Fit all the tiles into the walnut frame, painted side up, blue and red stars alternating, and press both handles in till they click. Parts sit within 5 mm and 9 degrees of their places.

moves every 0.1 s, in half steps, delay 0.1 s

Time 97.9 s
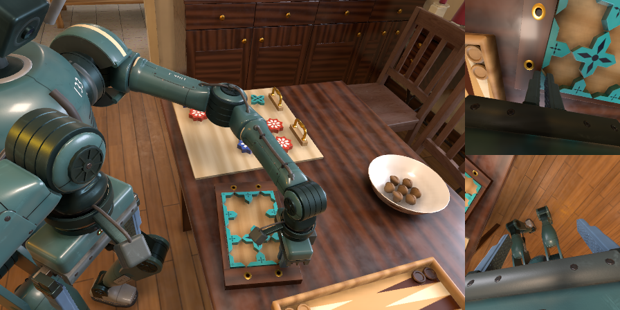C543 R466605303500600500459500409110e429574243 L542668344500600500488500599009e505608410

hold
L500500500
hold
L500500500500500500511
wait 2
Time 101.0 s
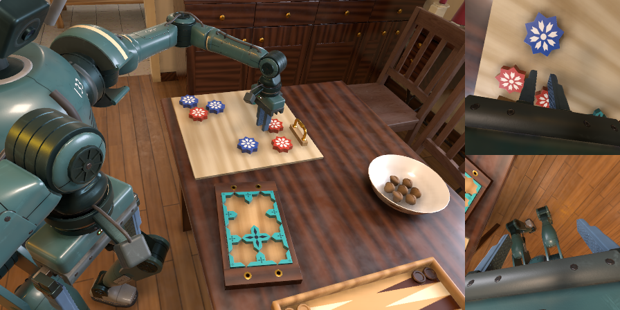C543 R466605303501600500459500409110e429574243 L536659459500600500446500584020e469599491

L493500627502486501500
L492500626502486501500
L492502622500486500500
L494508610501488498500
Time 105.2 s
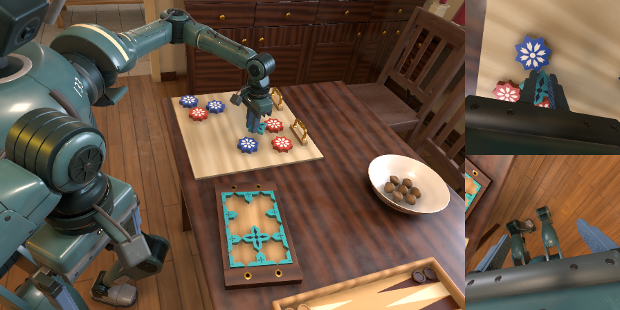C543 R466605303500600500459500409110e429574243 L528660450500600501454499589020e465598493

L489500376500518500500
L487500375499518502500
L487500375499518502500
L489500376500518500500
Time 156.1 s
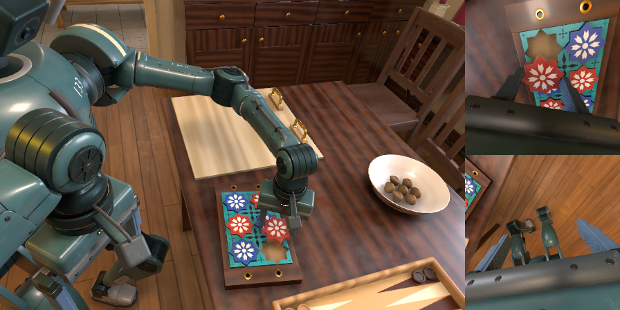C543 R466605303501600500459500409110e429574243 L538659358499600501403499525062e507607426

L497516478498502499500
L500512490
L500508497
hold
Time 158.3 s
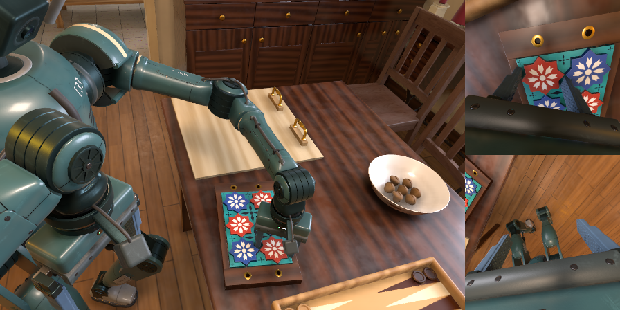C543 R466605303500600500459500409110e429574243 L538667351499600499403500526067e506610420

L501470508
L504466524500496500500
L508464547500492500500
L513462574502488501500
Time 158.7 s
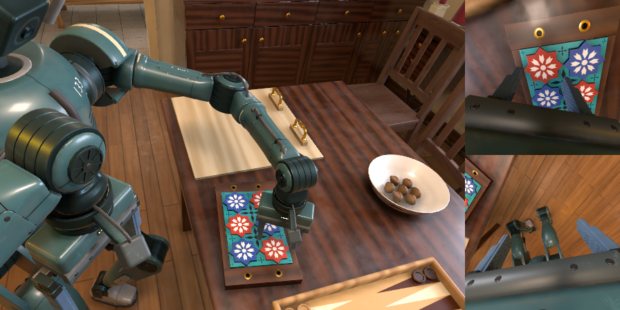C543 R466605303500600500459500409110e429574243 L538661355499600498403500524067e507608423

L515466596502486501500
L519472615500482500500e488484595
L522482627500480500500e480488599
L522490630502478501500e471490597
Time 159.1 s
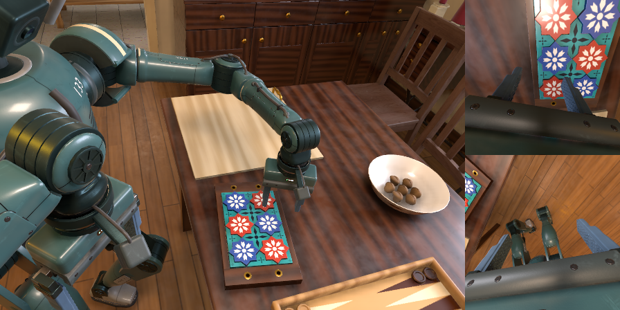C543 R466605303500600500459500409110e429574243 L542654377500600499401500512067e505605440

L520498629502478501500
L522500627502480501500
L522500627502480501500
L520502629502480501500
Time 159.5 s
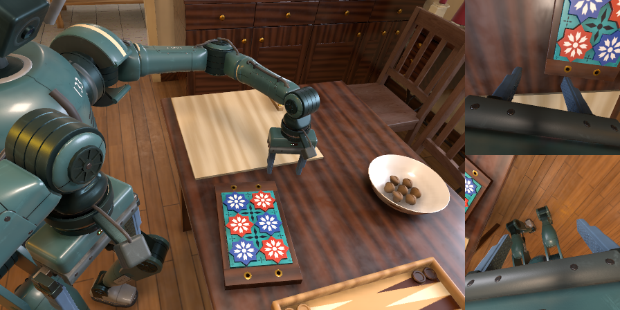C543 R466605303501600500459500409110e429574243 L547653405499600499400499497067e499604460

L520500629500480500500
L520500629500480500500
L520500629501478498500e468486543
L522500627503478500500
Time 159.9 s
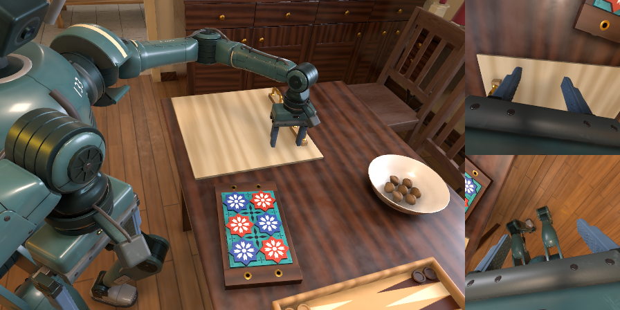C543 R466605303501600500459500409110e429574243 L552654433499600499402499481067e490603473

L522500627503480500500
L520500629500480500500
L519500620500480500500
L517500603501482498500
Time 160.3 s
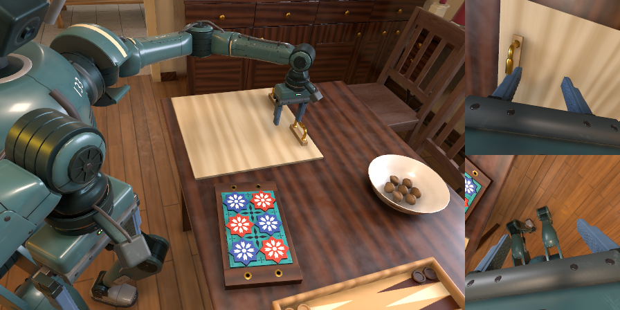C543 R466605303501600500459500409110e429574243 L556653460499600499406499466067e484601479

L513500580503488500500
L509500553503492500500
L504500527
L503500510500498500500
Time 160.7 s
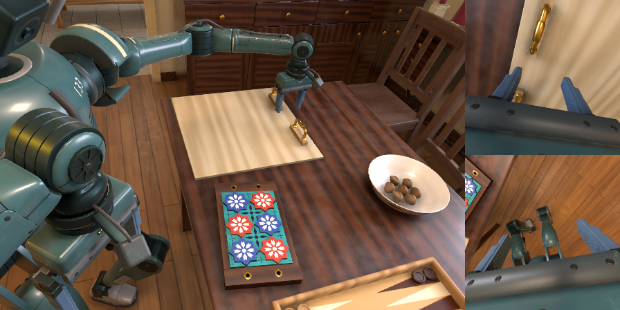C543 R466605303501600500459500409110e429574243 L559654475499600500409499458067e484601480

hold
hold
hold
hold
B499501499
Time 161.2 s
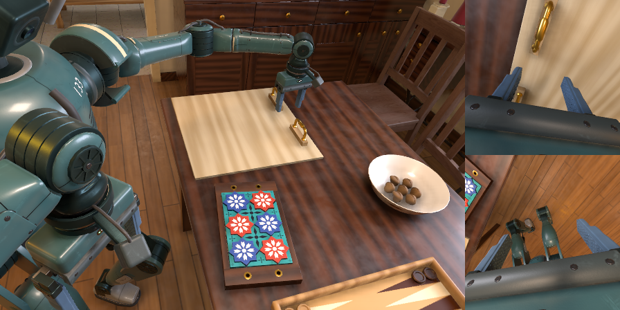C543 R466605303501600500459500409110e429574243 L559654476499600500409499458067e484601479

B497505489
B493511473
B490517459
B489518456
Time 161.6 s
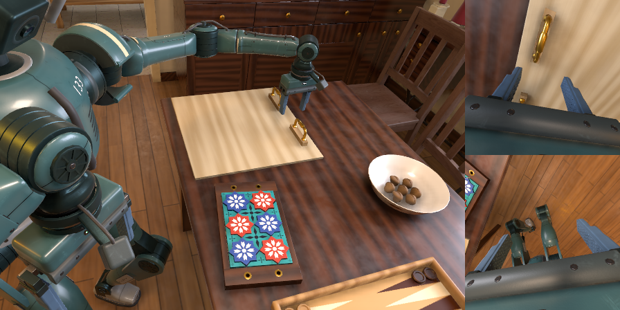C543 R461605303500600500454500411110e423574245 L563654471499600500407499463067e487601479

B492514465
B496507482
hold
hold
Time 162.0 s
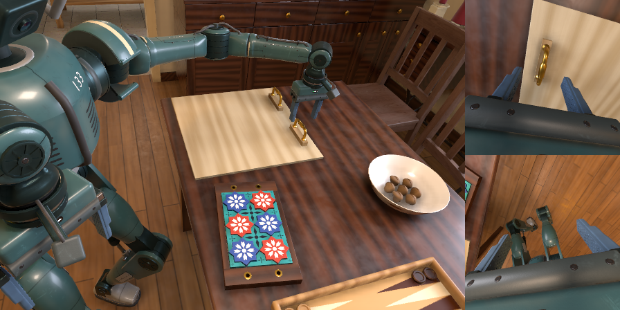C543 R453605305501600500446500416110e408574250 L570654463499600500404499471067e496601476

hold
hold
hold
L501520498500500500460
L503538500500500500460
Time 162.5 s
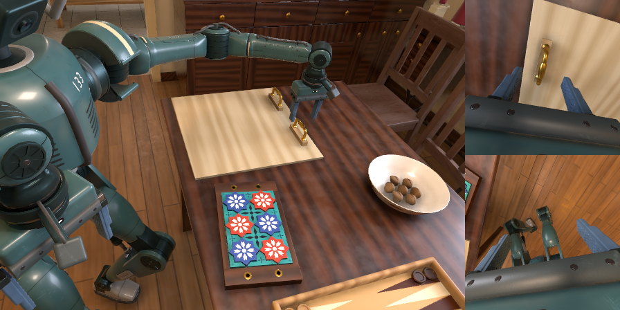C543 R454605304500600500447500415110e409574250 L569654463499600500404499471067e496601476

L503540500500500500460
L501530498500500500465
L498516499
hold
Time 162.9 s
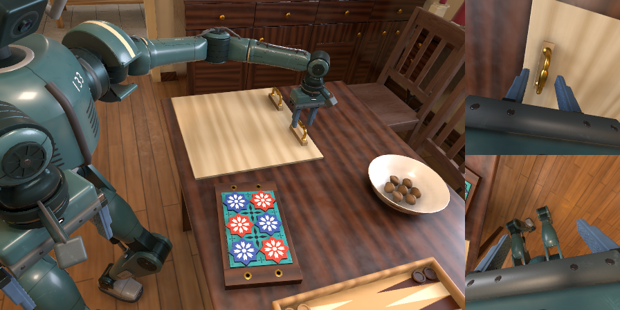C543 R454605305500600500447500415110e409574250 L570661463499600500404499471040e496603476

hold
hold
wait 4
L501500498
hold
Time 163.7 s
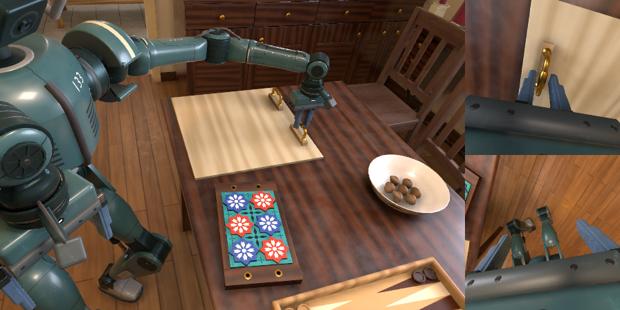C543 R454605304500600500447500415110e409574250 L570662463499600500404499471023e496603476

L501500498
hold
hold
L500500500500500500477
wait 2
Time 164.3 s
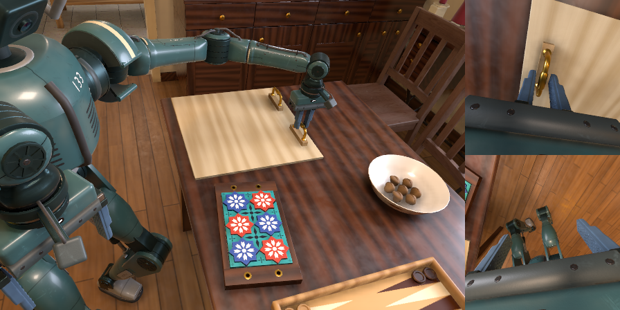C543 R454605304500600500447500415110e409574250 L570662463499600500404499471022e496604475

hold
hold
hold
L500494500
L500480500
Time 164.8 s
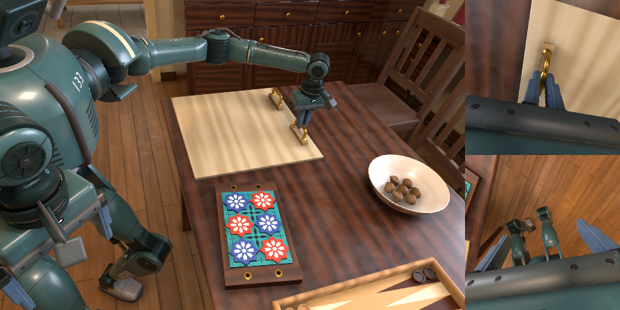C543 R454605304500600500447500415110e409574250 L570662463499600500404499471010e496603475

L495468493501496498500
L487462482501488498500
L473466463500476500500
L458474444499464502500
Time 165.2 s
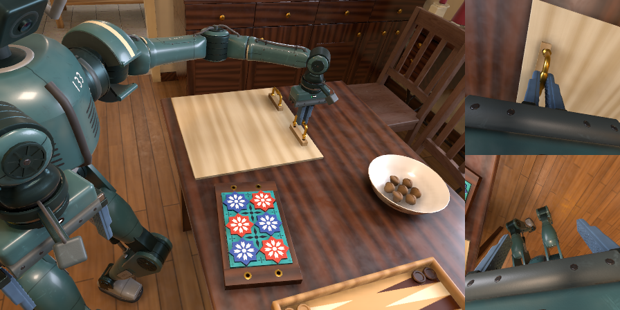C543 R454605305500600500447500415110e409574250 L568656461500600501406500467010e495602477

L444484422499452502500
L434494409499442502500
L427500399499436502500e487498513
L424502399499436502500
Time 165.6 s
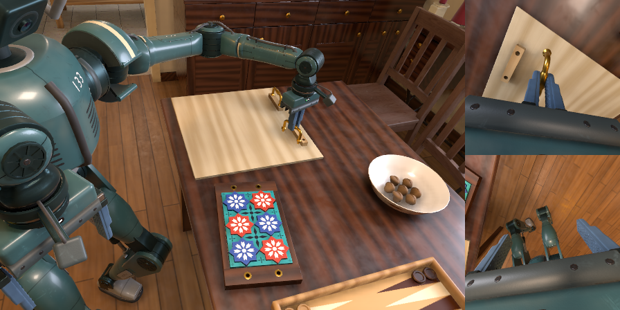C543 R454605305500600500447500415110e409574250 L557652445500600500422500437010e491602481

L426500397499436502500
L424500396499436502500
L426502397499436502500
L429502400499438502500
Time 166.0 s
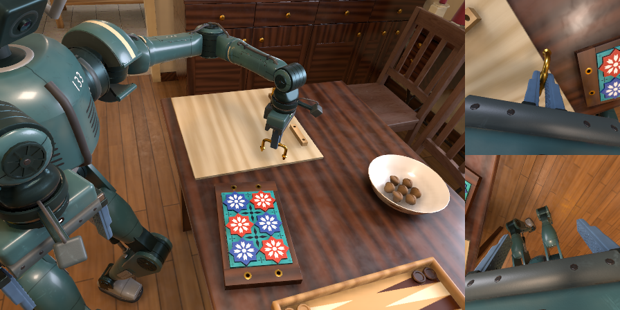C543 R454605305500600500447500415110e409574250 L541652424500600501460500408010e492602480

L435506408499444502500e527506466
L446514426500452500500e523510467
L461518446498464499500e517514472
L476520466499478502500e510512485
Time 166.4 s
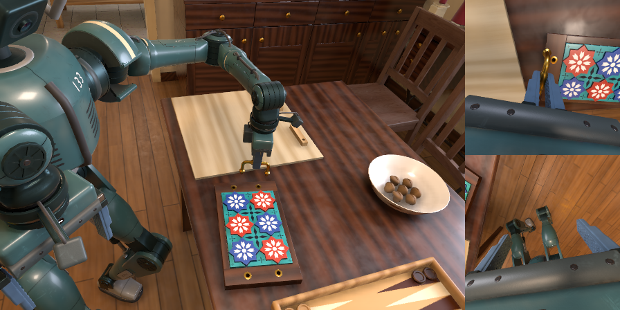C543 R454605304500600500447500415110e409574250 L527654405500600501501501400010e497605473

L488516480499488502500
L495512491500494500500
L497508498
hold
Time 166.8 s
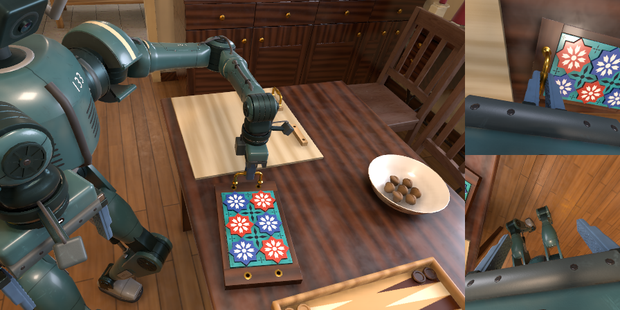C543 R454605304500600500447500415110e409574250 L523657400500600500512500401010e499607471

hold
hold
L500502500
L499506502
L499510502
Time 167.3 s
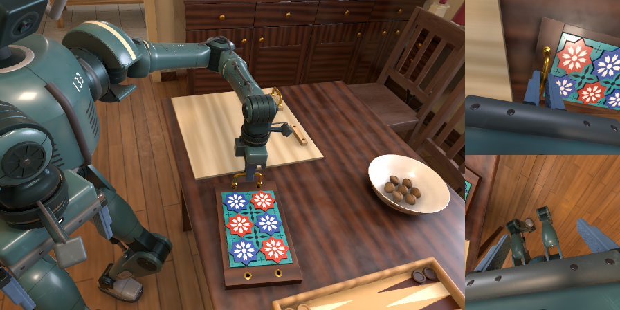C543 R454605304500600500447500415110e409574250 L523658400500600500512500401010e499607471

L500512500
L500510500
L500508500
L500506500
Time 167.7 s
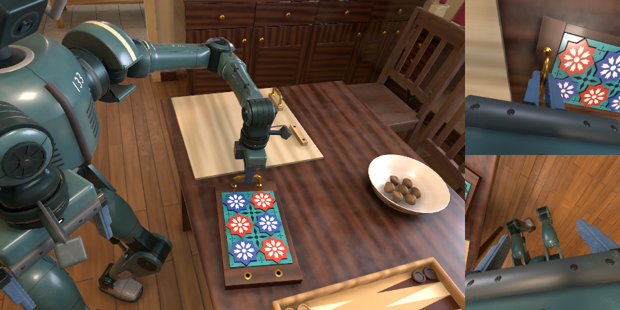C543 R454605304500600500447500415110e409574250 L523660400500600500512500401010e499608471

hold
hold
hold
L500506500
L500514500
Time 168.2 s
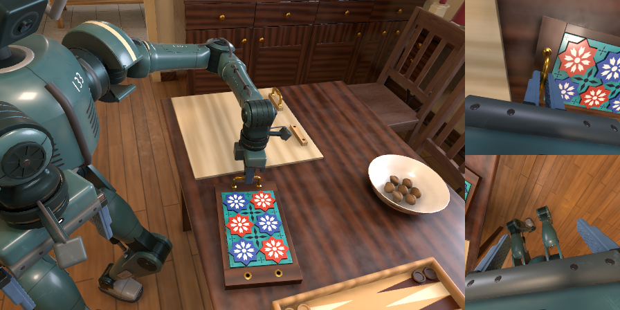C543 R454605304500600500447500415110e409574250 L523661400500600500512500401010e499608471

L500512500
L500512500
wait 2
L500504500
L500496500
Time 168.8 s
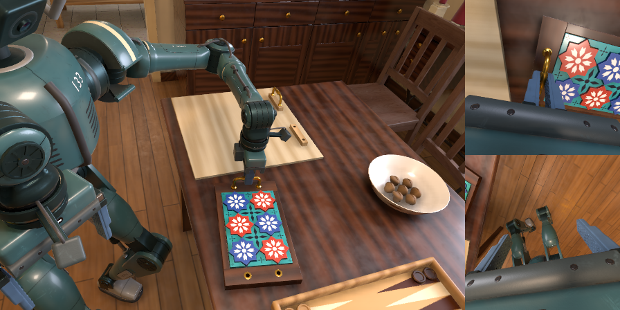C543 R454605305501600500447500415110e409574250 L523662400500600500512500401010e498609471

hold
L500494500
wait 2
L500496500500500500514
L500496500500500500512
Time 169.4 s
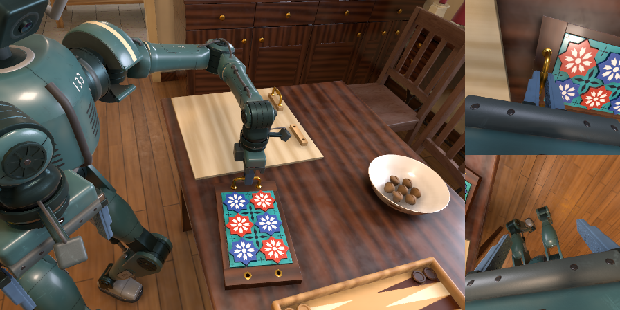C543 R454605304500600500447500415110e409574250 L523662400500600500512500401010e498609471

hold
L500500500
L500488500
L500466500
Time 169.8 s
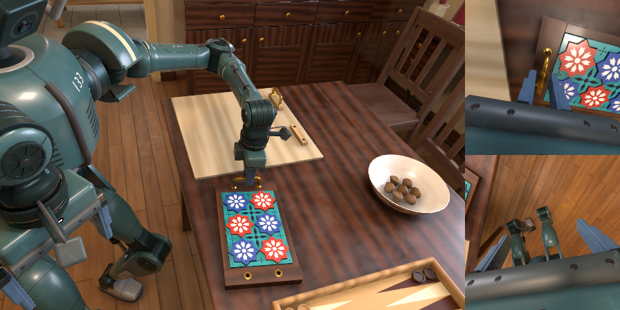C543 R454605305500600500447500415110e409574250 L523661400500600500512500401022e498608471

L501458508500502500500
L505470522500508500500
L514486547500518500500
L521496573500526500500
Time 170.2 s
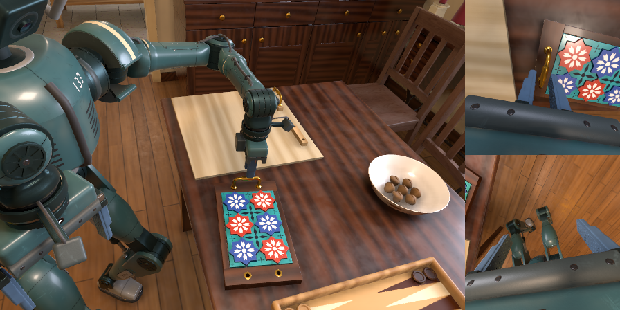C543 R454605304500600500447500415110e409574250 L524654402500600500509500400022e498606472

L527500598500534500500
L532500617500542500500
L537500627500546500500
L537500630502546501500
